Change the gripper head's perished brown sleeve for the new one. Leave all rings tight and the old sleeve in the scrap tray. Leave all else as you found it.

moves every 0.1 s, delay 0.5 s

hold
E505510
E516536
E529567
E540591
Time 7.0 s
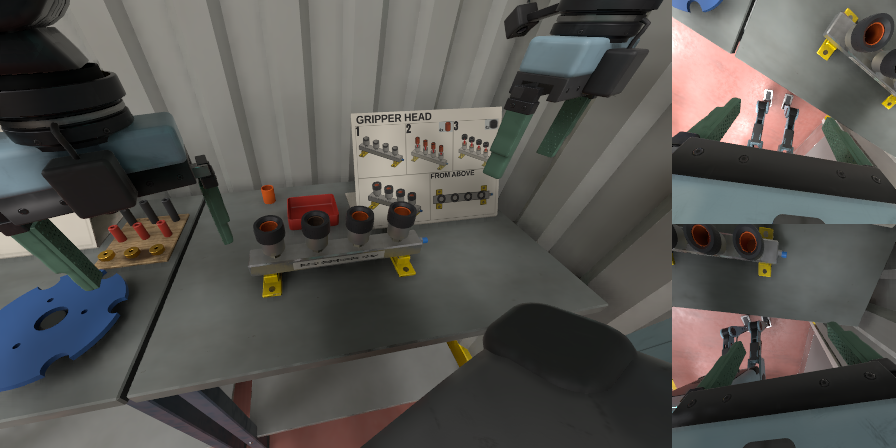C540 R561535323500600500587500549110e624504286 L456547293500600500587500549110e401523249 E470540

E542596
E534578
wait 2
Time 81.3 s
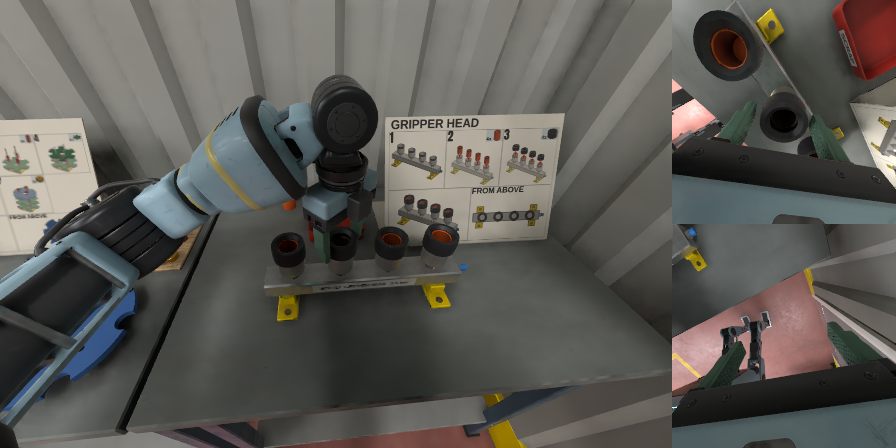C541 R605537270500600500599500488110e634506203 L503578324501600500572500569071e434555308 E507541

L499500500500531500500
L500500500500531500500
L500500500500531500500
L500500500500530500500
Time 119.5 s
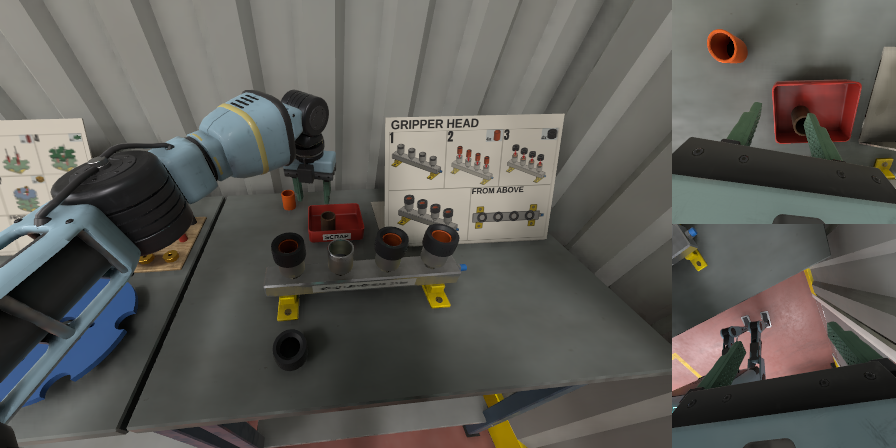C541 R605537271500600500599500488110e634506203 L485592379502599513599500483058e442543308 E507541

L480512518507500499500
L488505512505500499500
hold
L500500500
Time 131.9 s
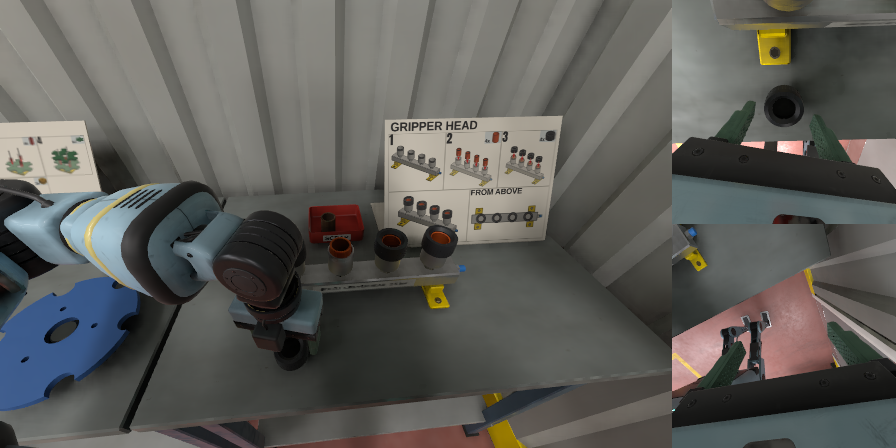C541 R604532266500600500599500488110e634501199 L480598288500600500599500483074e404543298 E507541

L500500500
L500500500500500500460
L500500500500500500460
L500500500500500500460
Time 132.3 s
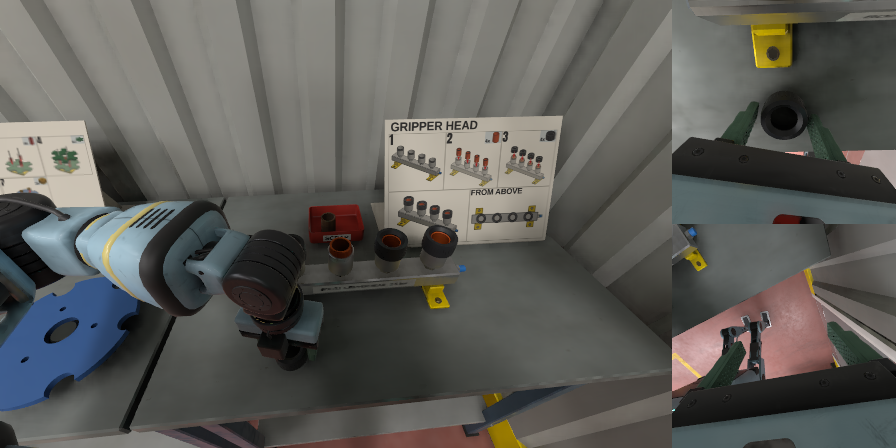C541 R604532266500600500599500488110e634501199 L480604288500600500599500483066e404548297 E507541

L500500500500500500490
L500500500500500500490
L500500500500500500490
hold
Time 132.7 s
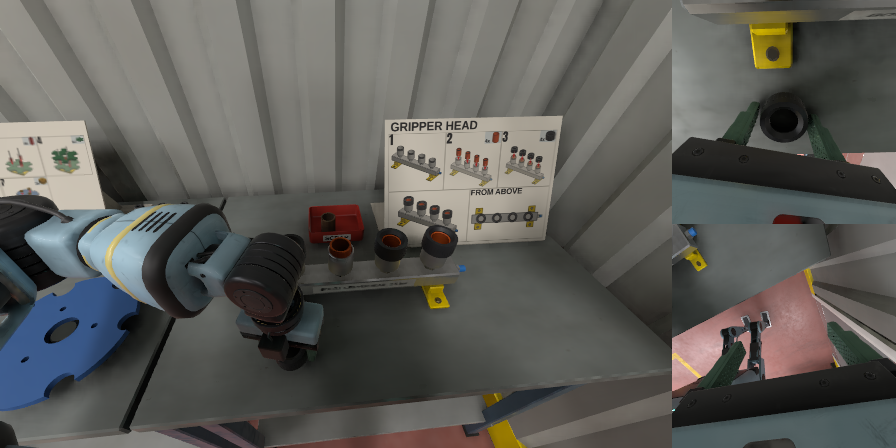C541 R604532266500600500599500488110e634501199 L480606289500600500599500483057e404548297 E507541

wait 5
L500490500
L500478500
L501464500
L502452500e501471501
L502446501
L502448504499500500500
L506460509
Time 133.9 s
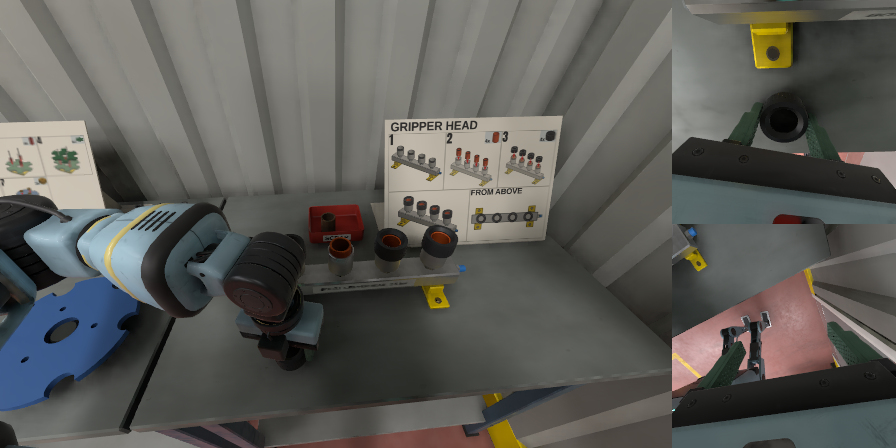C541 R604532266500600500599500488110e634501199 L480605288500600500599500483056e404547297 E507541

L511469515
L514474518
L515476520
L518485525
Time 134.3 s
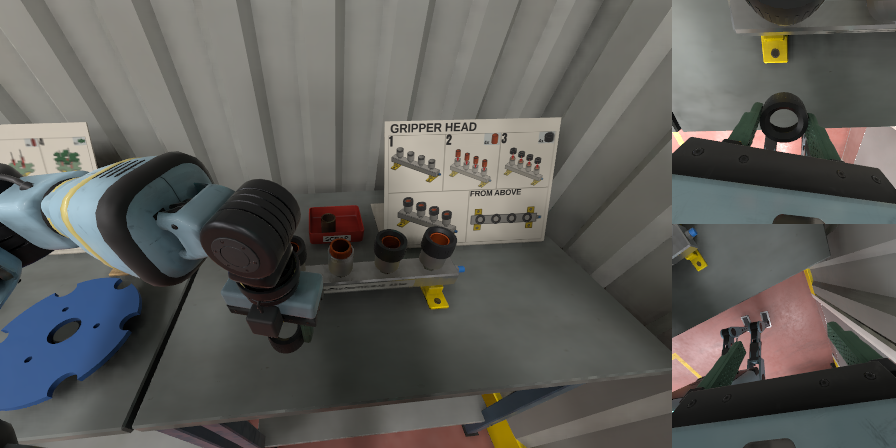C541 R604533267500600500599500488110e634501199 L481586289501600501599499483056e404537298 E507541

L521494530
L523497534e524495505
L523498534
L522503533
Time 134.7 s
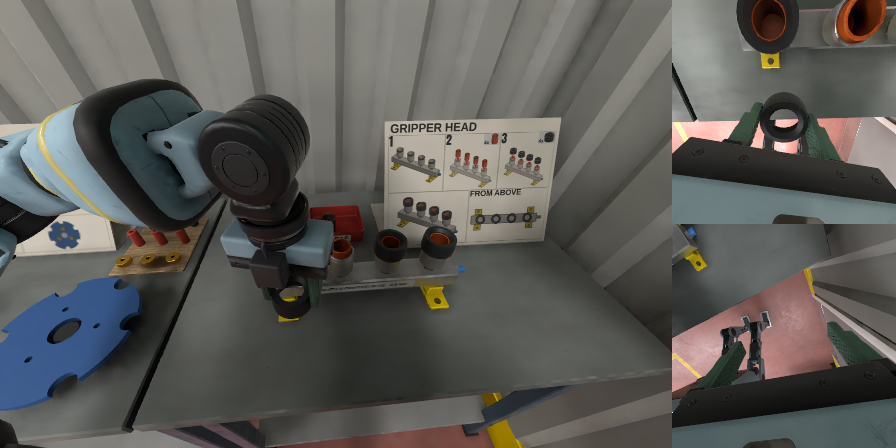C541 R604533267500600500599500488110e634501199 L485570295501600499599499483056e409529299 E507541

L518509529
L511510519
L504508510
L501505503
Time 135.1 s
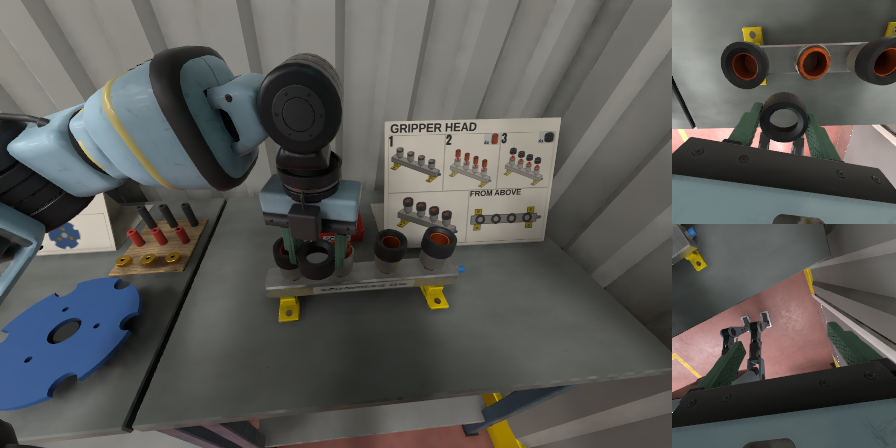C541 R604533267500600500599500488110e634501199 L494566307500600499599499483056e418527301 E507541

hold
hold
hold
L499501500
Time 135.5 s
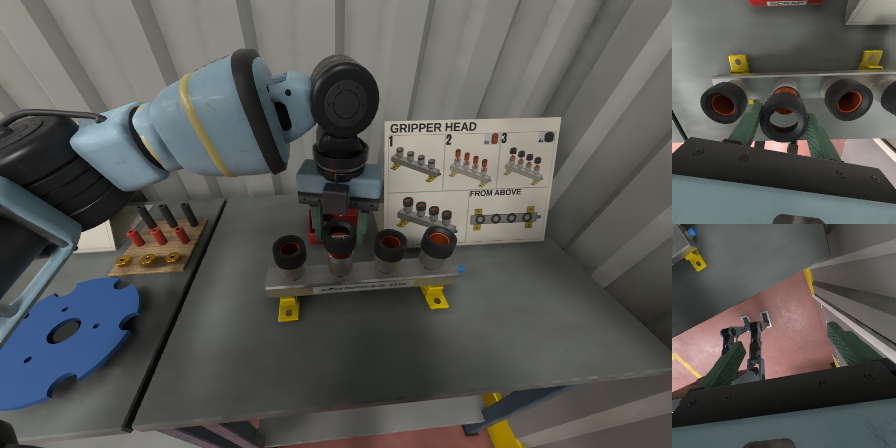C541 R604533267500600500599500488110e634501199 L501568319500600499599499483056e427528303 E507541

L499503500501500500500
L500504500
L500504500
L500504500
L500505500
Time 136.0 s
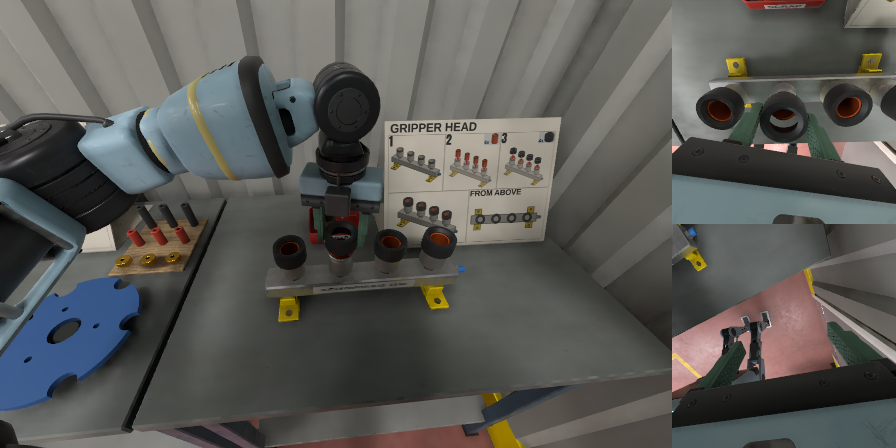C541 R604533267500600500599500488110e634501199 L502570320501600500599499483056e428529303 E507541

L501504500
L501503500
L500502500
L500502500
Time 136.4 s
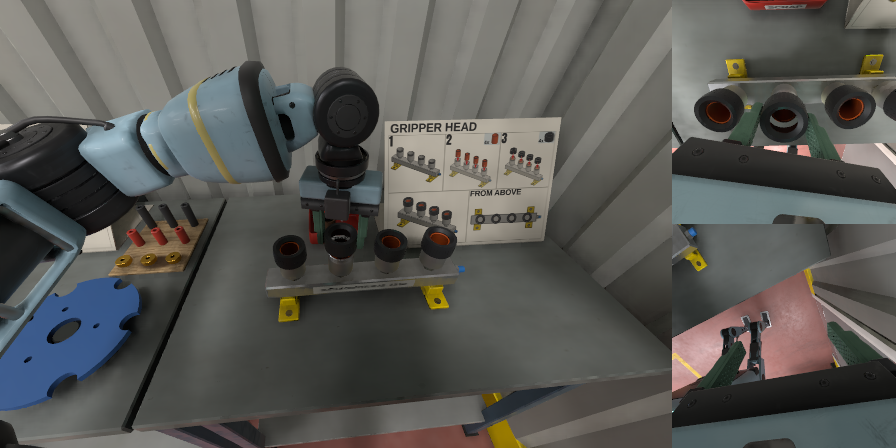C541 R604533267500600500599500488110e634501199 L501571320501600500599499483056e427529303 E507541

L500503500
hold
L500502499
L500502500
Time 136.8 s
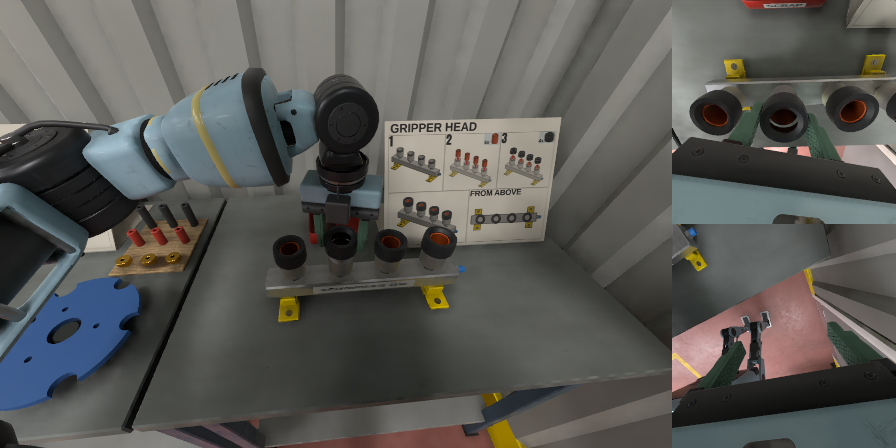C541 R604533267500600500599500488110e634501199 L502573320501600500599499483056e427530303 E507541

L499502500
L500502500
L500503499
L500500500
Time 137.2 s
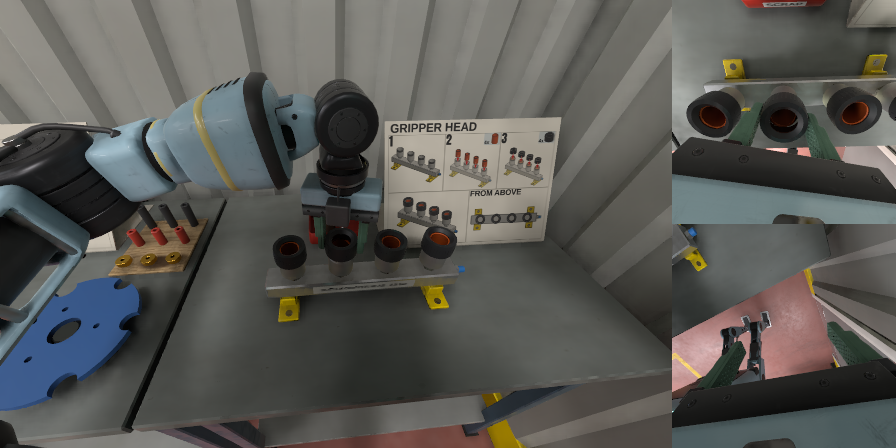C541 R604533267500600500599500488110e634501199 L502574320501600500599499483056e427531303 E507541

hold
hold
hold
hold
hold
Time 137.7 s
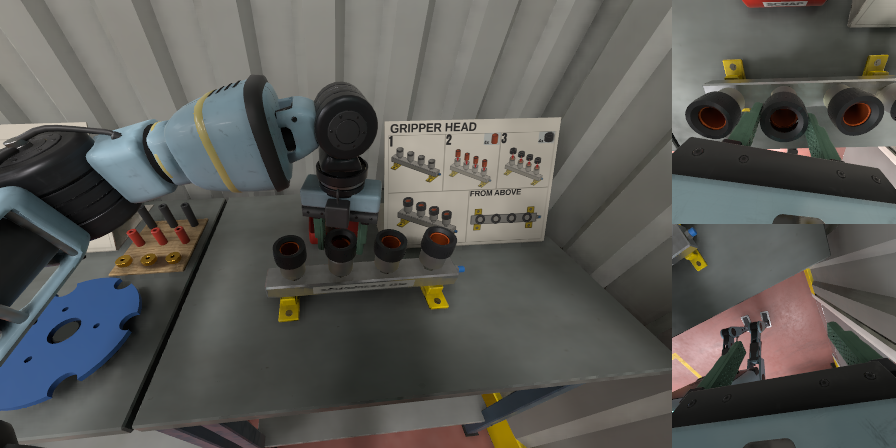C541 R604533267500600500599500488110e634501199 L502574320501600500599499483056e427531303 E507541

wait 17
L500500499500503500500
L500500499500509500500
L500500499500513500500
L500500500500515500500
L500500500500516500500
L500500500500516500500
L500500500500515500500
L500500500500515500500
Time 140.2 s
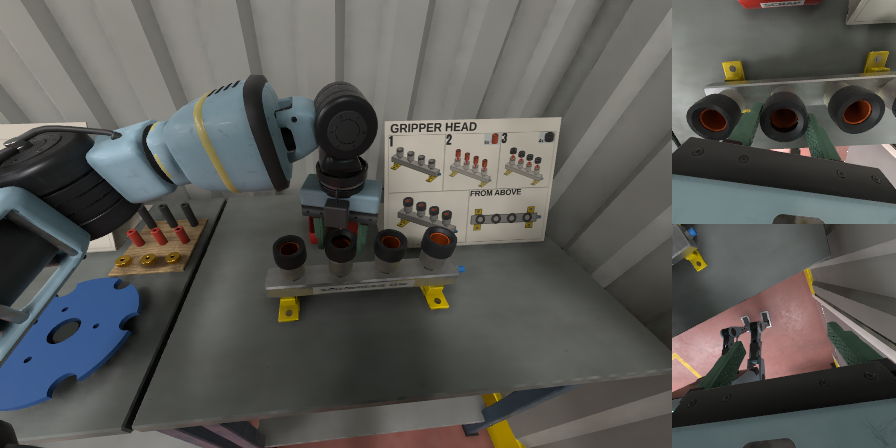C541 R604533267500600500599500488110e634501199 L502574320501600500598499480056e427531303 E507541

L500500500500515500500
L500500500500515500500
L500500500500516500500
L500500500500516500500
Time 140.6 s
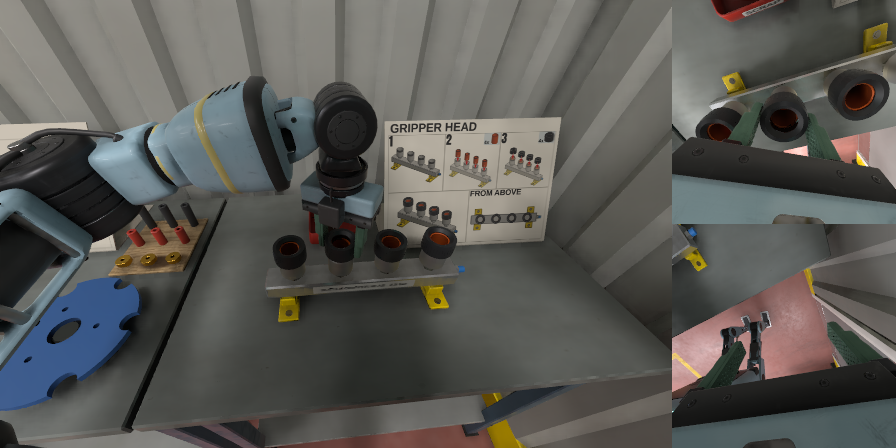C541 R604533267500600500599500488110e634501199 L502574320501600500589500455056e427532303 E507541

L500500500500515500500
L500500500500515500500
L500500500500515500500
L500500500500515500500
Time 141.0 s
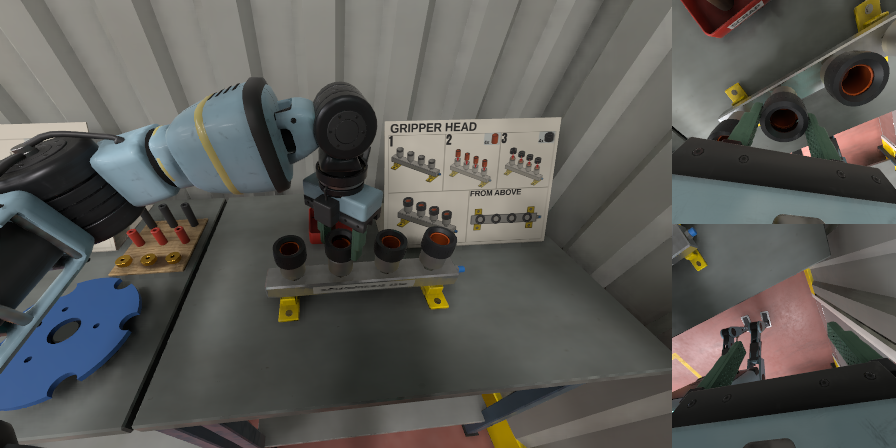C541 R604533267500600500599500488110e634501199 L502574320501600500579499439056e427533303 E507541

L500500500500515500500
L500500500500515500500
L501500500500513500500
L501500500500507500500
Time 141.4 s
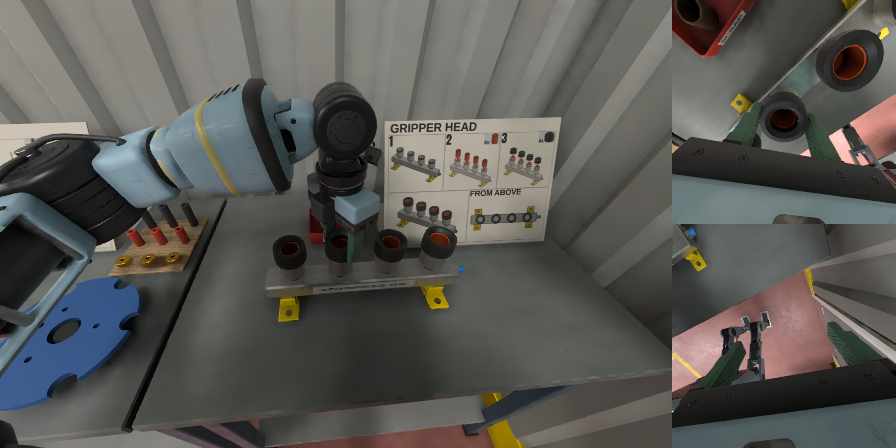C541 R604533267500600500599500488110e634501199 L501574320501600500562499422056e427534303 E507541

hold
hold
L500500500500506500500
L500500500500519500500
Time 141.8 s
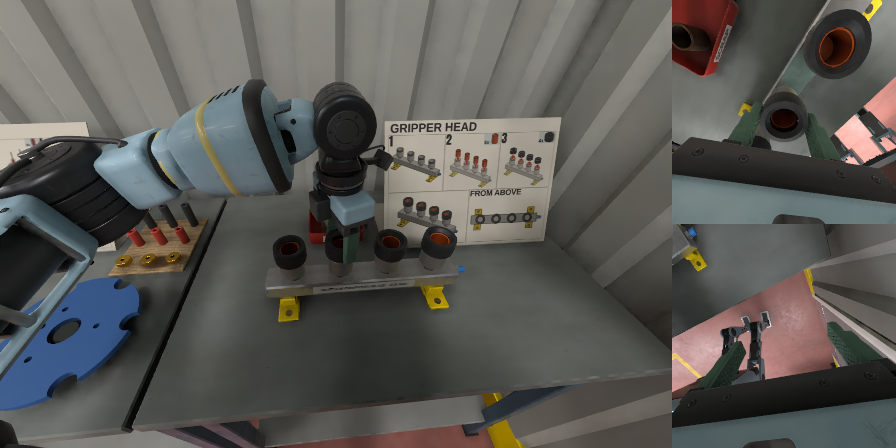C541 R604533267500600500599500488110e634501199 L501575320501600500540499408056e427534303 E507541

L500500500500530500500
L501500500500534500500
L501500500501535500500
L501500500501536500500
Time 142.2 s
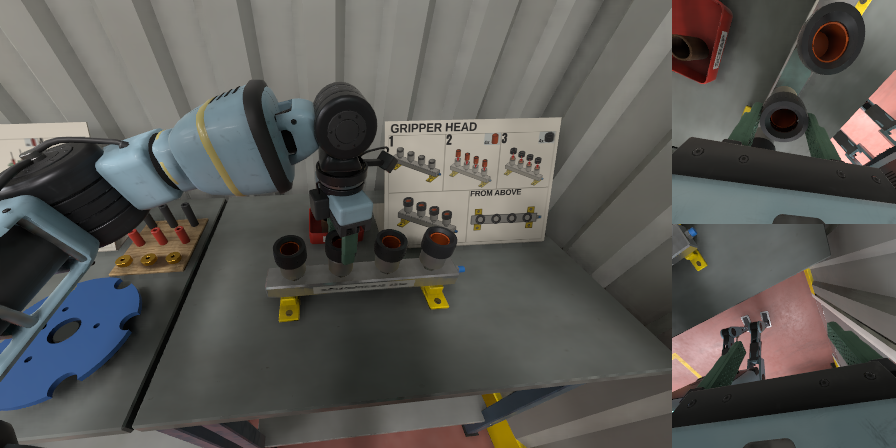C541 R604533267500600500599500488110e634501199 L502575320501600500535500406056e427535303 E507541

L501500500501535500500
L501500500501535500500
L501500500501535500500
L501500500501536500500
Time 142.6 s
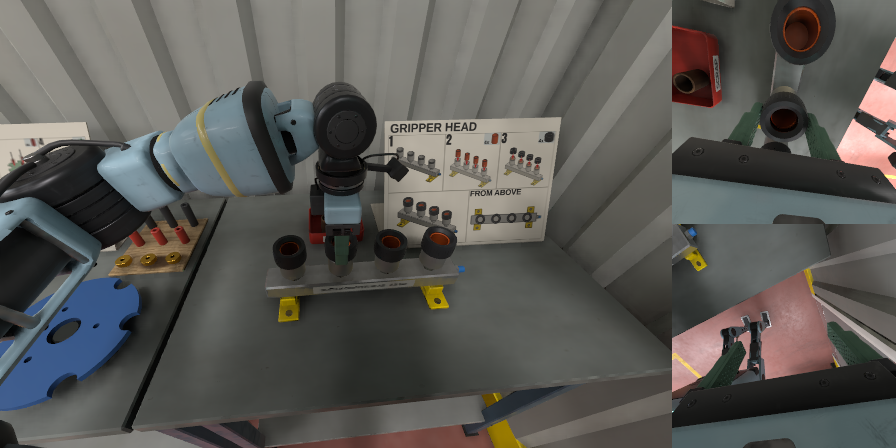C541 R604533267500600500599500488110e634501199 L501575320500600499497499400056e428536303 E507541

L501500500501535500500
L501500500501535500500
L501500500501535500500
L501500500501535500500
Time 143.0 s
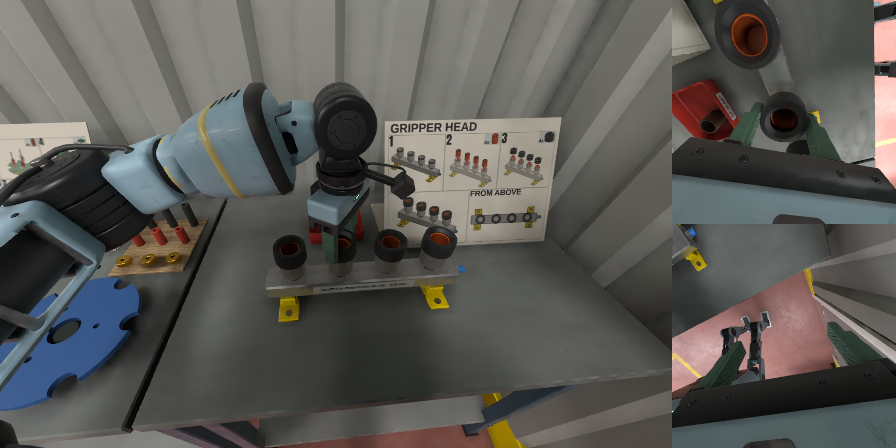C541 R604533267500600500599500488110e634501199 L501575320500600499446500416056e428537303 E507541

L501500500500535500500
L501500500500535499500
L501500500500535499500
L501500500500535500500
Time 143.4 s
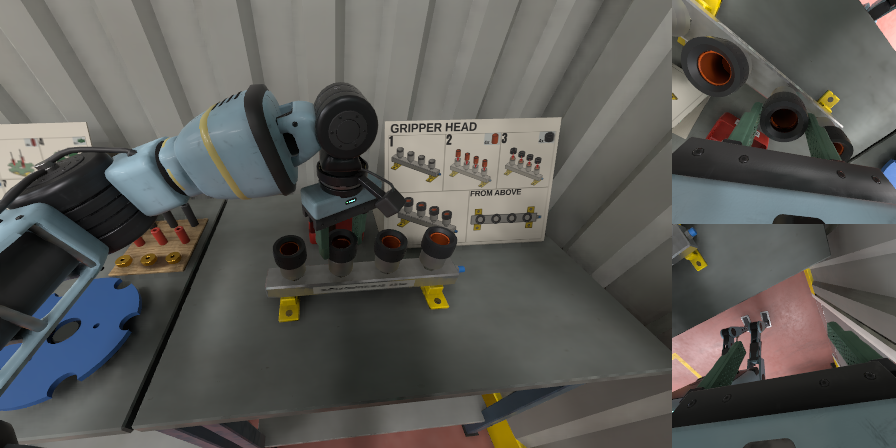C541 R604533267500600500599500488110e634501199 L501575320500600500411500455056e428538304 E507541

L501500500500535500500
L501500500500536499500
L501500500500536499500
L501500500500529500500
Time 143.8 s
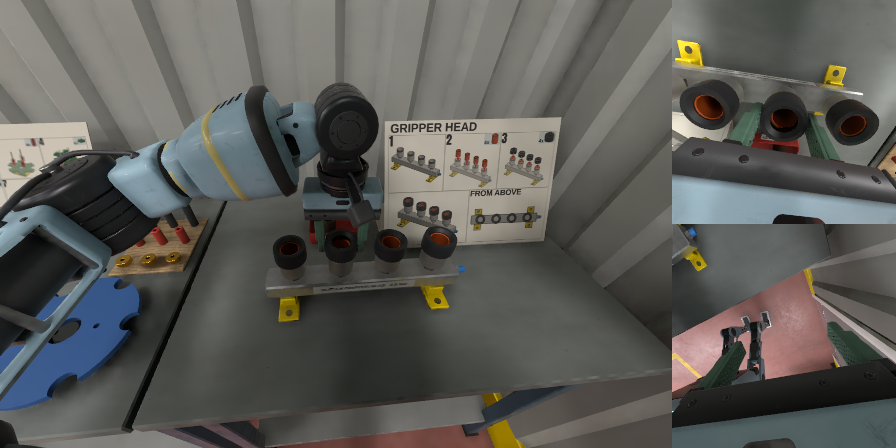C541 R604533267500600500599500488110e634501199 L501575320500600500400500506056e429539304 E507541

L501500500500516500500
hold
hold
L500500500500500500515
